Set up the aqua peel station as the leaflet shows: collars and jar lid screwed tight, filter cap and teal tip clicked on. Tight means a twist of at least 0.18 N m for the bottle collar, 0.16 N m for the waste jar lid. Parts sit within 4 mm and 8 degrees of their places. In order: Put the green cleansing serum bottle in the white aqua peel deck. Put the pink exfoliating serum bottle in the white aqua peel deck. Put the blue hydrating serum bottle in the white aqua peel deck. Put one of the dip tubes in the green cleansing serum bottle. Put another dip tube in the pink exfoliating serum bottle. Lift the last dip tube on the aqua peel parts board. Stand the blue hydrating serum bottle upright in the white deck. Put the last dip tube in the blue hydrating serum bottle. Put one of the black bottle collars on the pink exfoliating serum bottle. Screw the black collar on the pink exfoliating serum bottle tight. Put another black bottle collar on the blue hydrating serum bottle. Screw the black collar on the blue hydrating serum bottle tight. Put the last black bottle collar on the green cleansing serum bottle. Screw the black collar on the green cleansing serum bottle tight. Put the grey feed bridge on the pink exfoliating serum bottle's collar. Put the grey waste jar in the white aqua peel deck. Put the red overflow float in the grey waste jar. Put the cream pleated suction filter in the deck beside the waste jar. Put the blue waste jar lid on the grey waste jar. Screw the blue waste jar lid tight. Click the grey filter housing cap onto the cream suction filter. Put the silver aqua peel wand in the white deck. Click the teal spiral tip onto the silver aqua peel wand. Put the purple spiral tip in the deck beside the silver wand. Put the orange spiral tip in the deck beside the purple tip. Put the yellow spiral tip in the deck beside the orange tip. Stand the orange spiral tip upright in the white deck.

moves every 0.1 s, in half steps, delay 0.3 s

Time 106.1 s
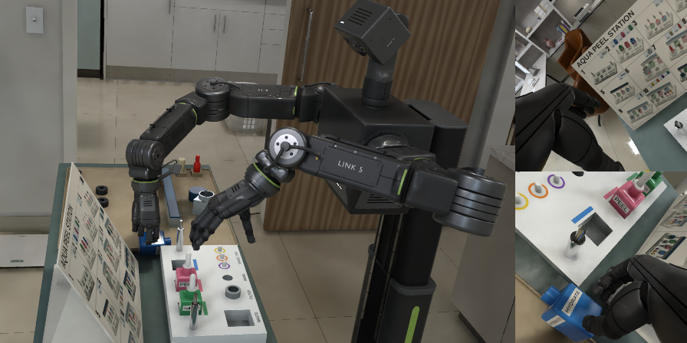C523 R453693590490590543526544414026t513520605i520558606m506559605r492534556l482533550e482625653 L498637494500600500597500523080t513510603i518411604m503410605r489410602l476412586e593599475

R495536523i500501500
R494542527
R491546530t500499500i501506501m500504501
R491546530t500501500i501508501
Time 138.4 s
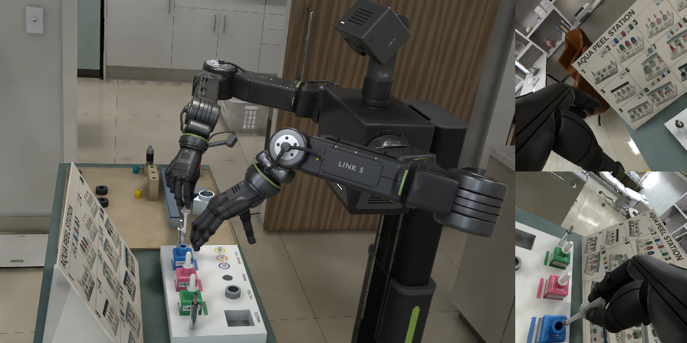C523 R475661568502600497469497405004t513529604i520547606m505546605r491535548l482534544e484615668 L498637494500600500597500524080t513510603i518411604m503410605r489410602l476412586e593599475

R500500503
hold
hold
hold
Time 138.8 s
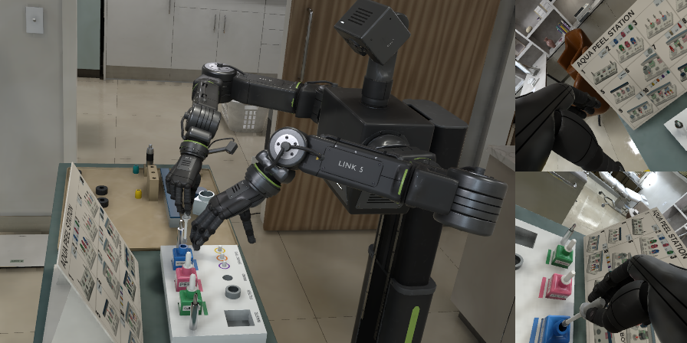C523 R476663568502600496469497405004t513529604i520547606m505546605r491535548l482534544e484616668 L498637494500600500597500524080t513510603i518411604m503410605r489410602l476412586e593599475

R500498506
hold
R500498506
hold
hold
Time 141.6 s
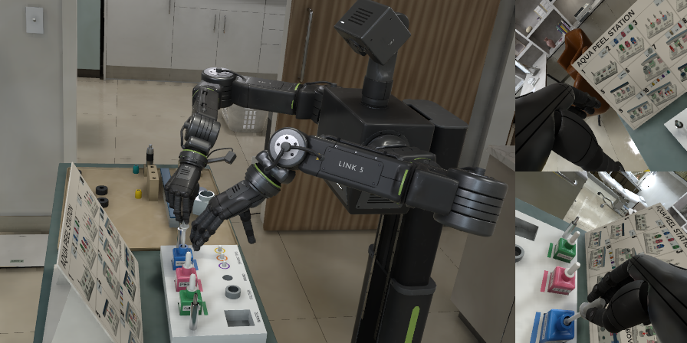C523 R475670569500600495469495405004t513529604i521546606m505546606r491535548l482534544e484620669 L498637494500600500597500524080t513510603i518411604m503410605r489410602l476412586e593599475

R501546501
R503538503
R503528503e500508497
Re500504497
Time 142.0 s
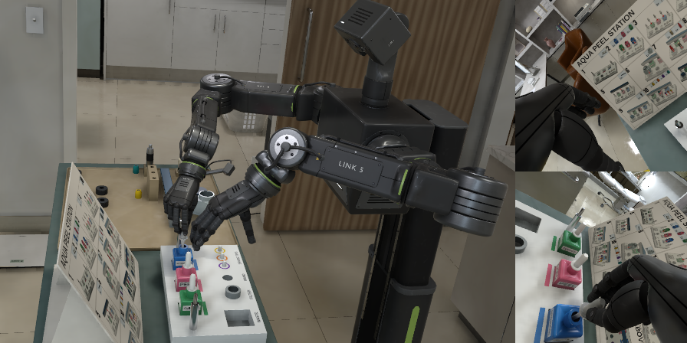C523 R475678569500600495469495405004t513529604i521546606m505546606r491535548l482534544e484625668 L498637494500600500597500524080t513510603i518411604m503410605r489410602l476412586e593599475

hold
hold
R502500504
hold
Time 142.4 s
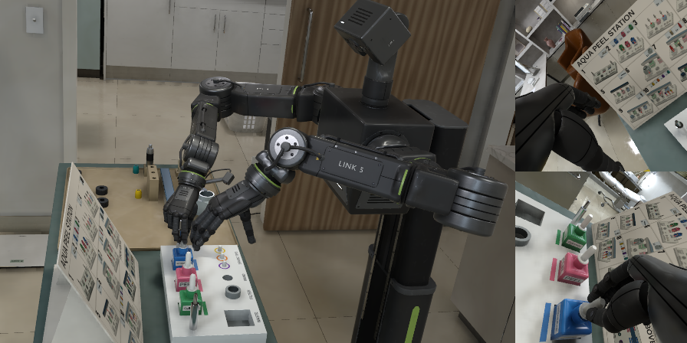C523 R475681569500600494469495405004t513529604i521546606m505546606r491535548l482534544e484627668 L498637494500600500597500524080t513510603i518411604m503410605r489410602l476412586e593599475

Rt501506499i499496499
Rt500502500i500499500m500499500
R503498503t500499500i500501500m500501500
Rt500499500i500501500m500501500
R503496503t500498500i500502500m500502500
R503482503t500498500i500502500m500503500
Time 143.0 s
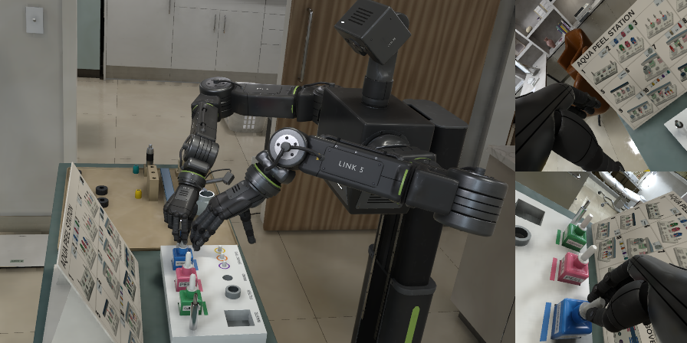C523 R475681569500600494469495405005t513529605i521547606m506546606r491535548l482534544e484627668 L498637494500600500597500524080t513510603i518411604m503410605r489410602l476412586e593599475

R502464504m500502500
R499452507500502500500t500494499i499508499m500508499r500500501l500500501
R494448513500506500500t500489499i499513499m500513499r500499504l500499503
R476458538500512500500t500485500i499516500m500516500r500499503
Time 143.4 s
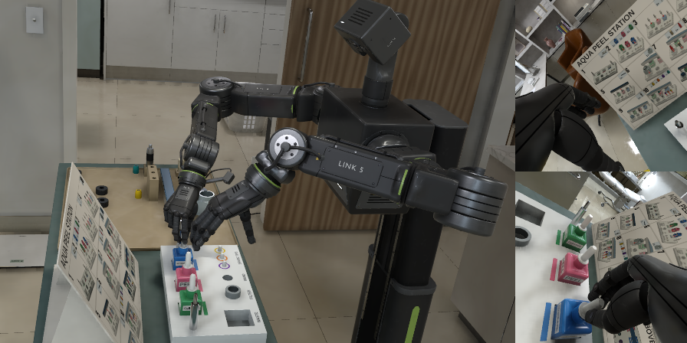C523 R475680569500600495469495405010t513526605i521549606m505549606r491535548l482534544e484625669 L498637494500600500597500524080t513510603i518411604m503410605r489410602l476412586e593599475

R458472567500518500500t500483500i500517500m500517500r500498503
R442488593500524500500t500486500i500513500m500514500r500499503l500500501e525488574
R433498609501528499500t500493500m500508500l500500501e530490579
R429506614503530500500l500500501e533494574
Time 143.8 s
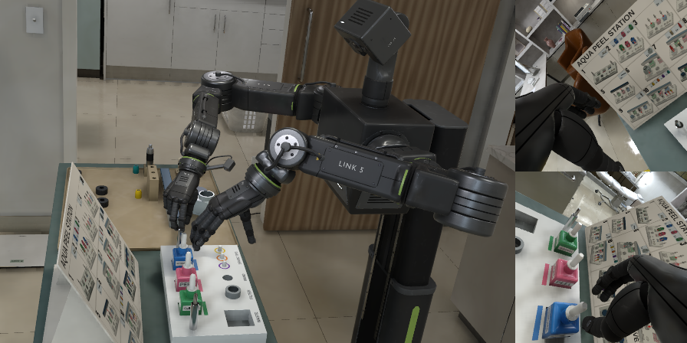C523 R473672573499600495465495407037t513514604i520564606m506564605r492534551l482533547e486622674 L498637494500600500597500524080t513510603i518411604m503410605r489410602l476412586e593599475

R429510611503532500500r500501502l501499503e534498569
R431518608503532500500r500500501l501500501
R430522607503532500500r500500501l501500501
R430526607503532500500l500500501
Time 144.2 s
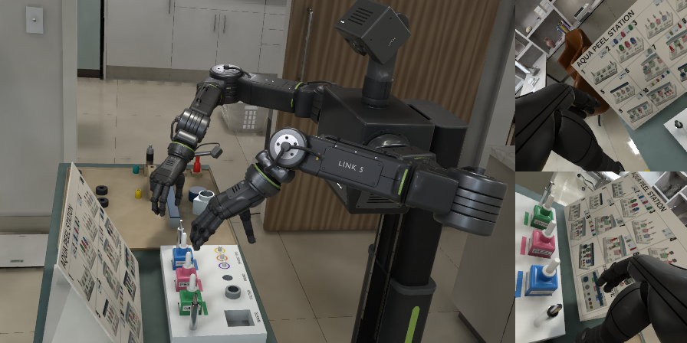C523 R461672591499600495450495414058t513504604i520574606m506574605r492533554l481533548e491621688 L498637494500600500597500524080t513510603i518411604m503410605r489410602l476412586e593599475

R428528608503532500500
R431530608503530500500
R431528608503530500500e524504530
R430528609503532500500e519502523
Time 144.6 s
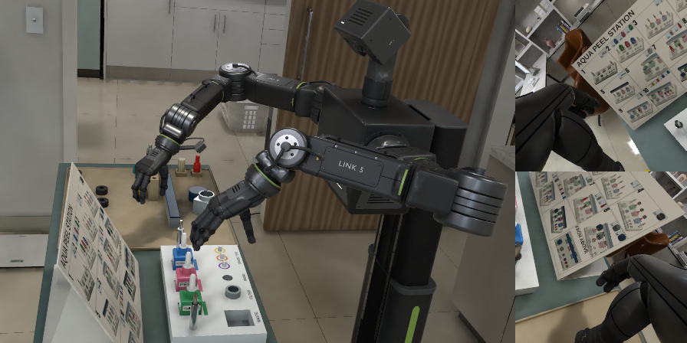C523 R448676610499600497434497425058t513504605i520574606m506574605r492533555l482533550e497622697 L498637494500600500597500524080t513510603i518411604m503410605r489410602l476412586e593599475

R427528609503532500500e512506514
R426530608501532501500e508506510
R426528608501532501500
R428524608501532501500
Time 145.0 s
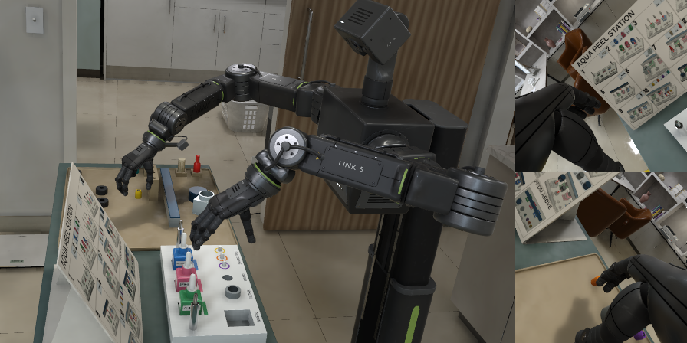C523 R435681629499600498421498439058t513504605i520574606m506574605r492533555l482533550e501623702 L498637494500600500597500524080t513510603i518411604m503410605r489410602l476412586e593599475

R431522608501532499500
R430524607501532499500
R428526605503530500500
R435530595503528500500
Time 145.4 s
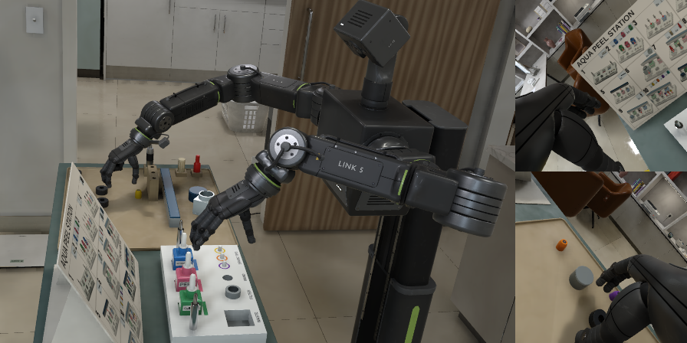C523 R422686648499600499411499455058t513504605i520574606m506574605r492533555l482533550e502625702 L498637494500600500597500524080t513510603i518411604m503410605r489410602l476412586e593600475

R447530579501524501500
R466530553501518501500
R481528526e486510477
R493520507
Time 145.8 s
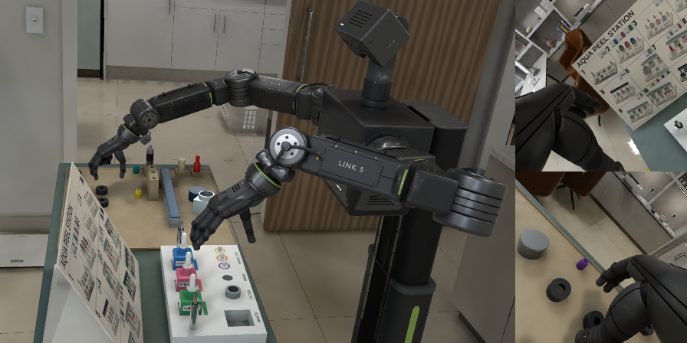C523 R410691666501600499404501472058t513504605i520574606m506574605r492533555l482533550e499628699 L498637494500600500597500524080t513510603i518411604m503410605r489410602l476412586e593600475

R500510500501502501500
hold
hold
hold
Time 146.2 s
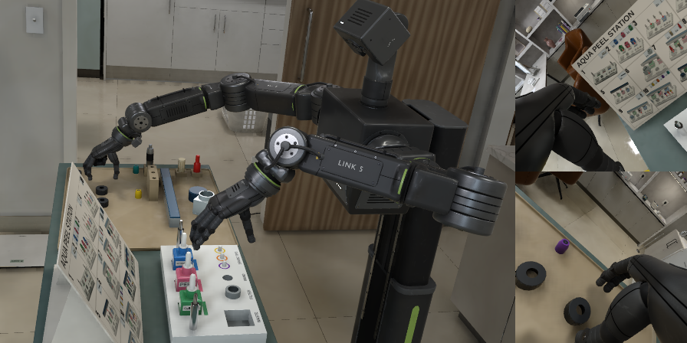C523 R406696671500600500403500477058t513504605i520574606m506574605r492533555l482533550e498630696 L498637494500600500597500524080t513510603i518411604m503410605r489410602l476412586e593599475

hold
hold
R503498497
hold
R503498497
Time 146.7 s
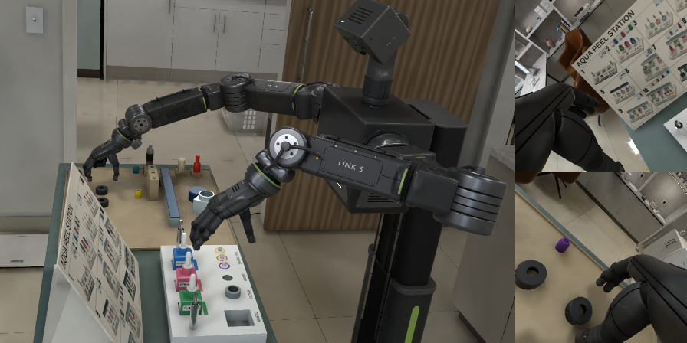C523 R406696671500600500402500478058t513504605i520574606m506574605r492533555l482533550e498630696 L498637494500600500597500524080t513510603i518411604m503410605r489410602l476412586e593599475

hold
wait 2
R501508499
R501518499
R500530497
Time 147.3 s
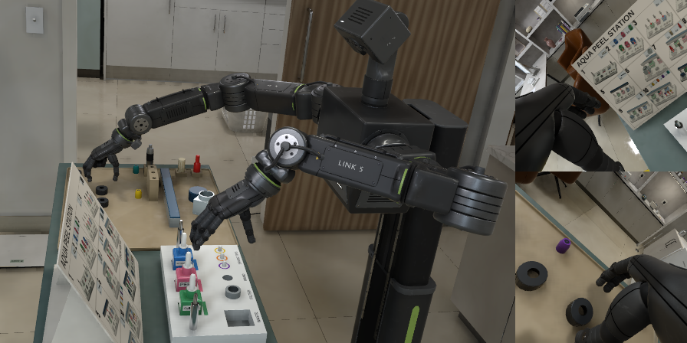C523 R406696670500600500402500478058t513504605i520574606m506574605r492533555l482533550e497630696 L498637494500600500597500524080t513510603i518411604m503410605r489410602l476412586e593599475

R500536497
R501534499
R503526500t500503500i500498500m500497500
R503516500t500508500i500492500m500492500
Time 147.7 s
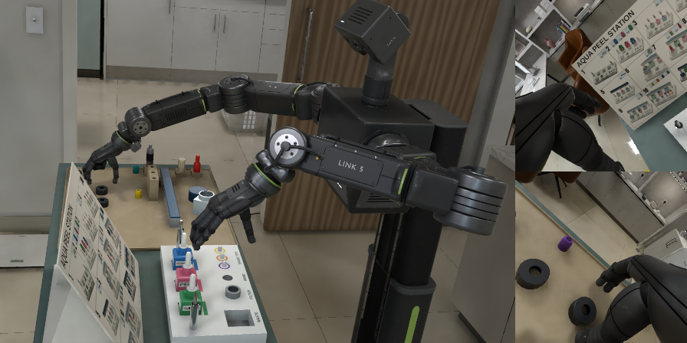C523 R406700670500600500402500478058t513504605i520574606m506574605r492533555l482533550e497632694 L498637494500600500597500524080t513510603i518411604m503410605r489410602l476412586e593599475

R501508499t500512500i500489500m500488500
Rt500511500i500489500m500488500
Rt500510500i500488500m500488500
Rt500510500i500494500m500495500
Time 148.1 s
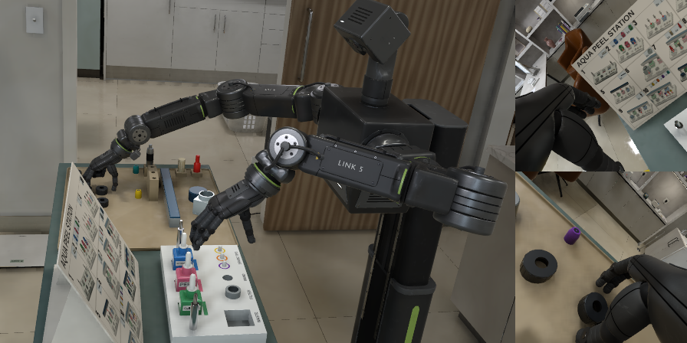C523 R406704670500600500402500478047t513509605i520569606m506569605r492533555l482533550e496634693 L498637494500600500597500524080t513510603i518411604m503410605r489410602l476412586e593599475

Rt500498500i500494500m500500499
Rt500506498i499497499m500496498l500500499
R503496500t501512497i499494498m499492497r500500498l501500498
R503486500t501512498i499497499m499494499
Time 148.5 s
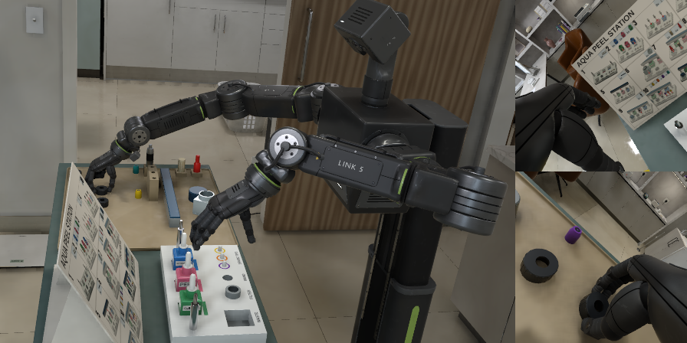C523 R406705670500600500402500478028t513518605i520558606m506559606r492533555l482533550e496634693 L498637494500600500597500524080t513510603i518411604m503410605r489410602l476412586e593599475

R503474500t501512498i499495499r500500497l501500498
R503468500t501513497m500494498l500500498
R503466500t501514497i499492498m500491498r500500498l500500498
R503476500r500500498l500500498
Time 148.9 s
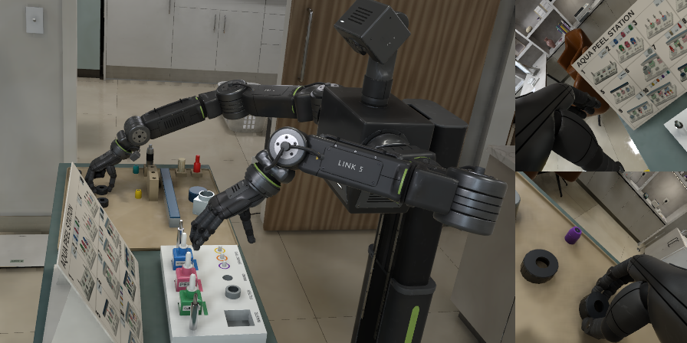C523 R406704670500600500402500478027t513518604i520557605m505558605r492533554l483533548e496633693 L498637494500600500597500524080t513510603i518411604m503410605r489410602l476412586e593599475

Rr500500498
Rm500492497r500500498l500501498
hold
hold
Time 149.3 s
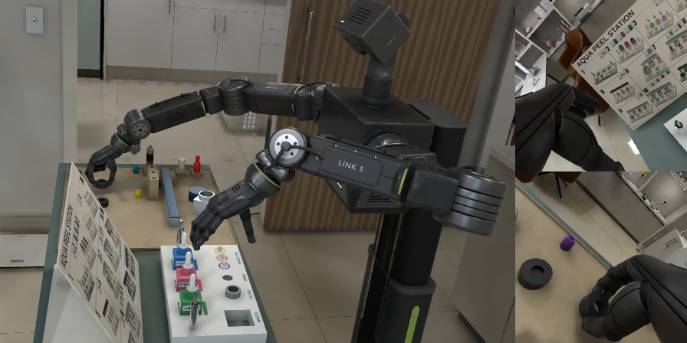C523 R406699670500600500402500478026t513518604i520557605m505557606r492533551l482533546e497632695 L498637494500600500597500524080t513510603i518411604m503410605r489410602l476412586e593599475

R512492484500494500500r500501499l500501499
R525486463500486500500
R544478437500474500500
R558474415501464501500t500516496r500501499l500501499e515480522
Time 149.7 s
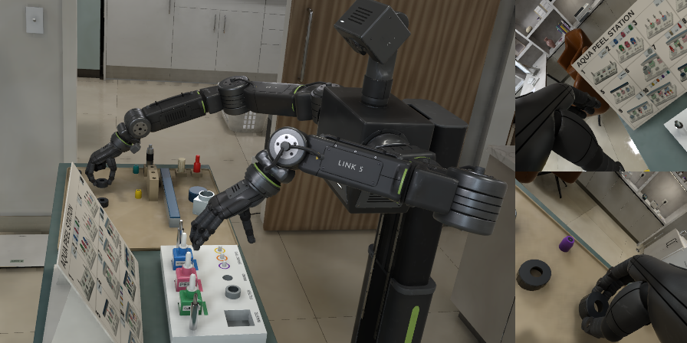C523 R406699670500600500402500478026t513518605i520557605m505557606r492533549l482534544e497631695 L498637494500600500597500524080t513510603i518411604m503410605r489410602l476412586e593599475

R568474399501458501500t500518496i499491498m500491497e508480515
R570474388500454500500t500519495i499490498
R571472386500452500500t501520494i499490497m500490496r499501499
R570468388500452500500
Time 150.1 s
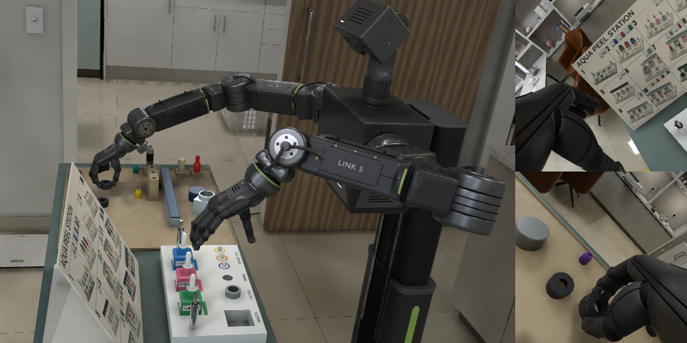C523 R413695658499600501407500462026t513518604i520557605m505557606r492535548l482535543e499628699 L498637494500600500597500524080t513510603i518411604m503410605r489410602l476412586e593599475

R571468389500452500500
R570466388500452500500e483490480
R571466386500452500500e480490474
R574466386500452500500e477486471
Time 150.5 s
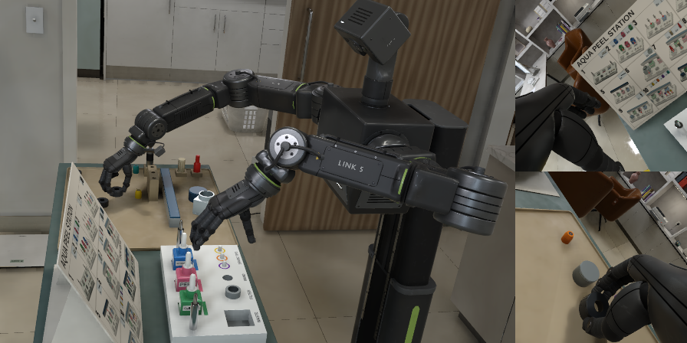C523 R425690639498600502421499438025t512519604i520556605m505557605r491536547l482536543e499627699 L498637494500600500597500524080t513510603i518411604m503410605r489410602l476412586e593599475

R575464385500452500500
R574460386499452499500
R573458388499452499500
R574462389499452501500
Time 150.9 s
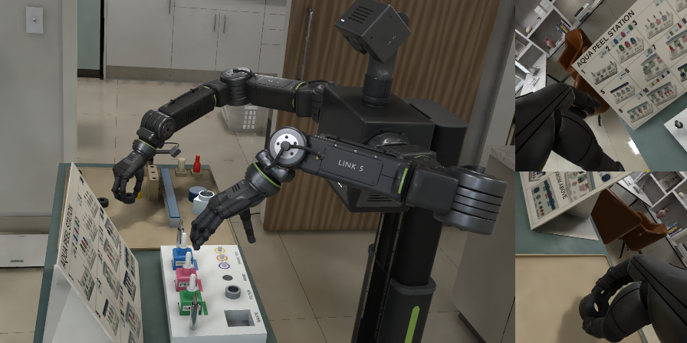C523 R437685619497600501442499418025t512519604i520556605m505557605r491536547l482536543e495625694 L498637494500600500597500524080t513510603i518411604m503410605r489410602l476412586e593599475

R576464390499454501500e467490438
R576466388499454501500t502517496i499491498m500491497r500501500e467490429
R573468388500454500500t501515496i499492498m500492497e467488421
R573470388500452500500t501514497i499493498m500493498
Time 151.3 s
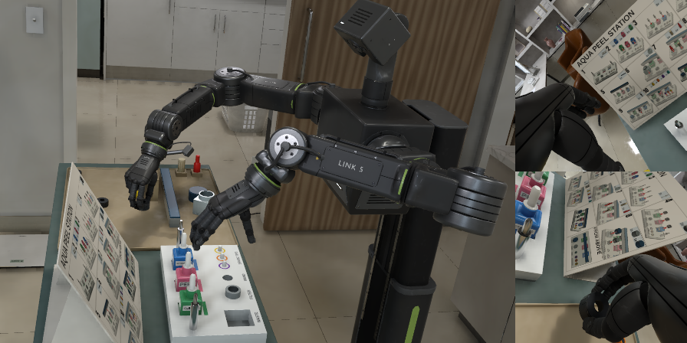C523 R449678599496600500468499405025t512519604i520557605m505557605r491536547l482536543e490623685 L498637494500600500597500524080t513510603i518411604m503410605r489410602l476412586e593599475

R572470392499454501500t501515497i499492498
R570468393497454500500t502517496i499491498m500491497
R570476393497454500500t501515496i499493498m500493497
R567484394497454500500e488508394
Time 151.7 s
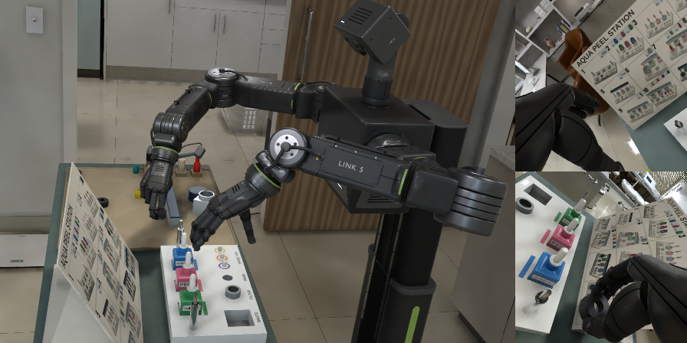C523 R462673579496600500496500400026t512518604i520556605m505557605r491536547l482536543e485622671 L498637494500600500597500524080t513510603i518411604m503410605r489410602l476412586e593599475

R565498402499460501500t502517496i498492498m500492497e494508400
R557508417499466501500t502519496i498491498m500491497e500512414
R541520443499476501500t502520494i498490497m500490496
R524522468497486500500t502520495
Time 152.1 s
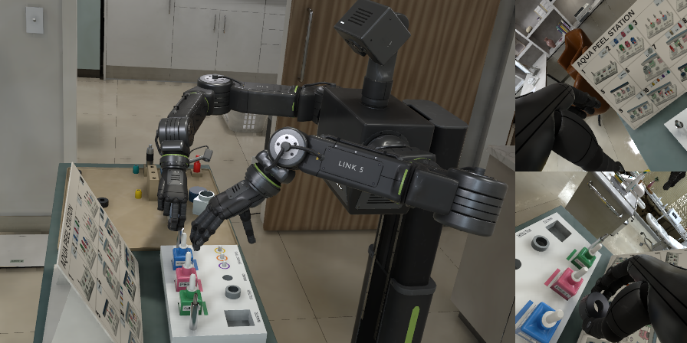C523 R474669559496600498524499403026t512518604i520556605m505557605r491536547l482536543e482622653 L498637494500600500597500524080t513510603i518411604m503410605r489410602l476412586e593599475

R511518488
R504508498499498501500t502517496i499491498m500492498
Rt501514497i499493498m500493498
hold
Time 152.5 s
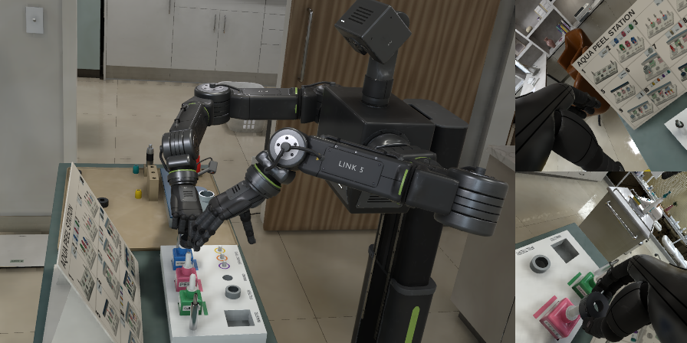C523 R480672549496600497537499407025t512518604i519557605m505557605r491536547l482536543e483625645 L498637494500600500597500524080t513510603i518411604m503410605r489410602l476412586e593599475

hold
hold
hold
R500498506
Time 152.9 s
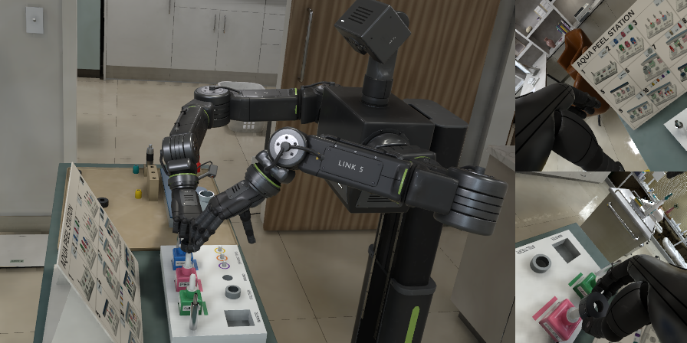C523 R480673549495600497537499407026t512518605i520557605m505557605r491536547l482536543e483626644 L498637494500600500597500524080t513510603i518411604m503410605r489410602l476412586e593599475

hold
R500498506
hold
hold
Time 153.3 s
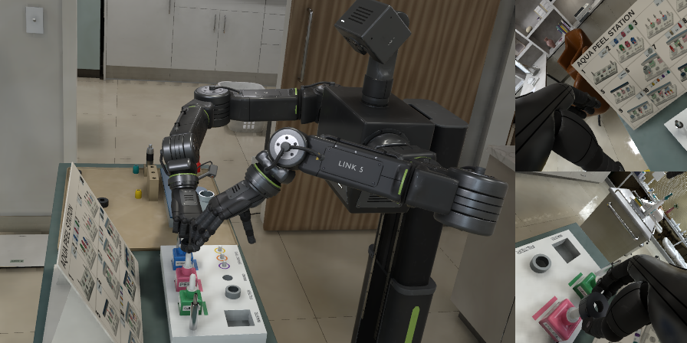C523 R480673549495600497537499407026t512518605i520557605m505557605r491536547l482536543e483626645 L498637494500600500597500524080t513510603i518411604m503410605r489410602l476412586e593599475

hold
R504504501503500497500
R504510498504500496500
R504514498504500493500
R503514497504500493500
R503516500504500496500
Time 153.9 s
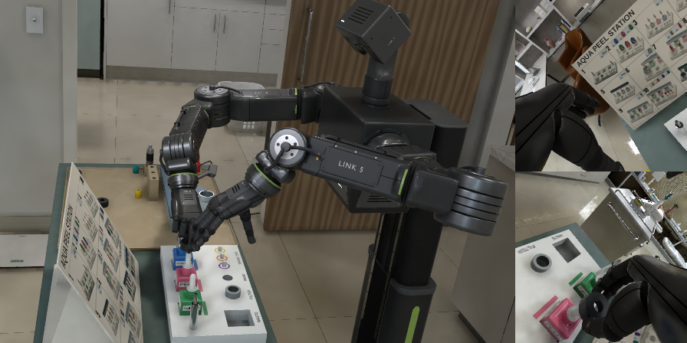C523 R480673549496600497537499407026t512518605i520557605m505557605r491536547l482536543e483626644 L498637494500600500597500524080t513510603i518411604m503410605r489410602l476412586e593599475

R503516500
R503514503
R503510503
R501508501
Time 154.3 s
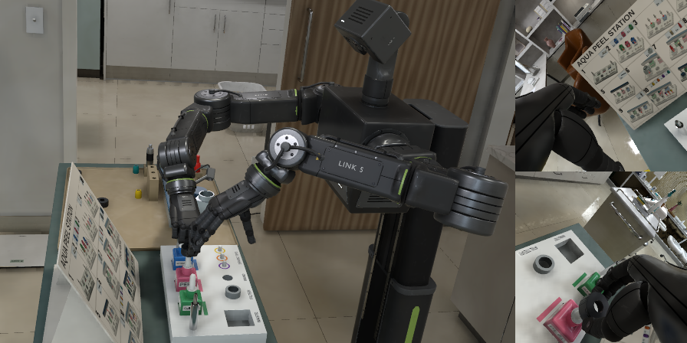C523 R480676549500600500537500407026t512518605i520557605m505557605r491536547l482536543e483628642 L498637494500600500597500524080t513510603i518411604m503410605r489410602l476412586e593599475

R500508503
R500508503
R500508503
R500512503
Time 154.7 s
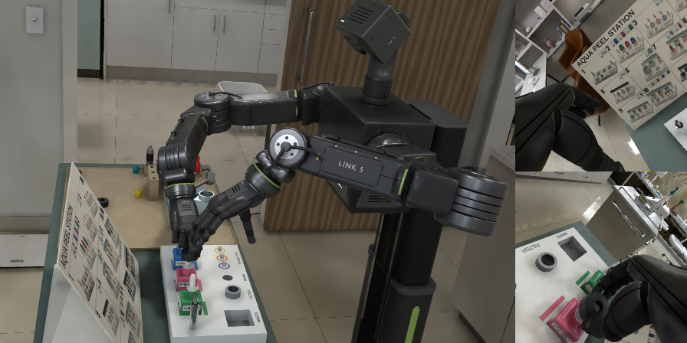C523 R480679548500600500537500407026t512518605i520557605m505557605r491536547l482536543e483629642 L498637494500600500597500524080t513510603i518411604m503410605r489410602l476412586e593599475

R501516501
R501514501
R501510501
R500508503
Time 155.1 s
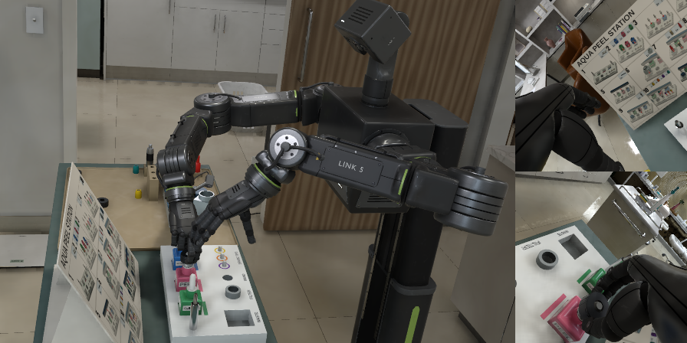C523 R480681548500600500537500407026t512518605i520557605m505557605r491536547l482536543e483630642 L498637494500600500597500524080t513510603i518411604m503410605r489410602l476412586e593599475

R500508503
R500508503
R501506501
hold
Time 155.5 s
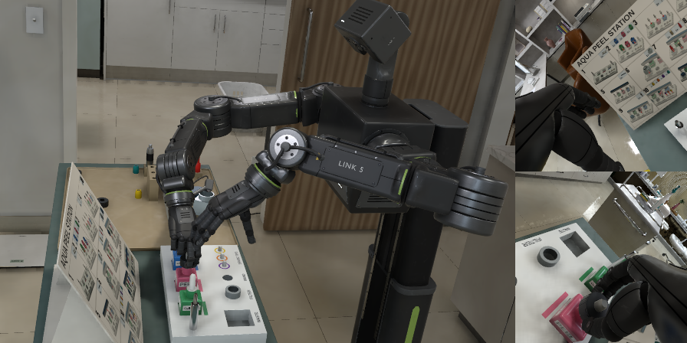C523 R480683548500600500537500407026t512518605i520557605m505557605r491536547l482536543e484632641 L498637494500600500597500524080t513510603i518411604m503410605r489410602l476412586e593599475

R503502503
R503500503
hold
hold
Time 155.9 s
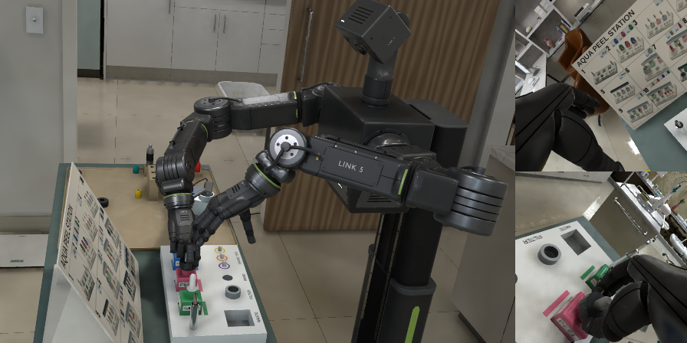C523 R480684548500600500537500407026t512518605i520557605m505557605r491536547l482536543e484632641 L498637494500600500597500524080t513510603i518411604m503410605r489410602l476412586e593599475

R501498501500542500500e494474513
R500500503500584500500
R502500504500612500500t501516496e493466523
R504500504497622500500t501518495i499492498m500492497
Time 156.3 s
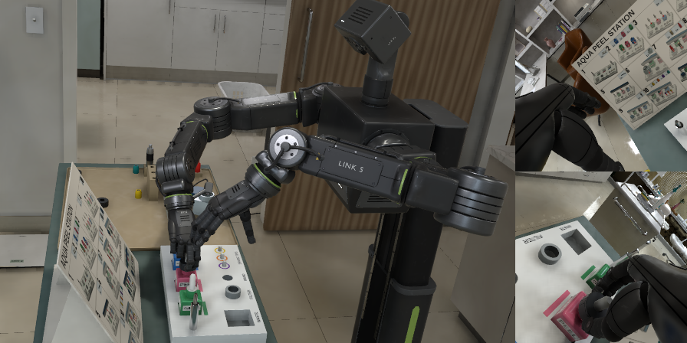C523 R480684548500600500536501407026t512518605i520557605m505557605r491536547l482536543e484631642 L498637494500600500597500524080t513510603i518411604m503410605r489410602l476412586e593599475

R504500501497626500500t502520495i499491498m500491497
R503498500496630502500i499490497m500489496
R503498500497630500500e510502436
R503498500499630501500t505520494e516464406
